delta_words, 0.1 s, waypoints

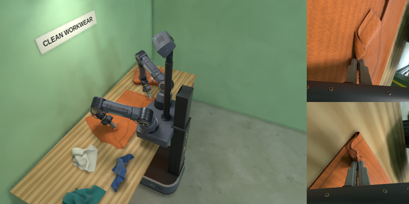R -42 1355 1532, 34 73 -59, 37 -68 -64, 3. L -349 1354 1146, 66 73 -17, 71 -68 -18, 4. Base. Camera 2184, 0 68 73, 100 1 0

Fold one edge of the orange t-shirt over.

R up 1 away 1 tipaway 0 open 27 L left 2 up 1 away 1 open 22
